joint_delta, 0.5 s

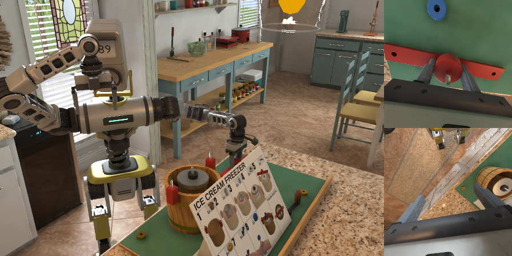R joints 132 26 -72 98 -43 115 -91, 267 -82 426, 0 0 -100, 0 100 0, 110. L joints -57 41 66 124 -111 102 20, 150 508 34, 1 0 -100, 53 -85 1, 53. Torso joints 477. Base. Camera 1357 -123 824, -86 30 -41, 33 94 0

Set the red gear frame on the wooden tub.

R500502500501500500500500 L499502512505507511503490 B500500500
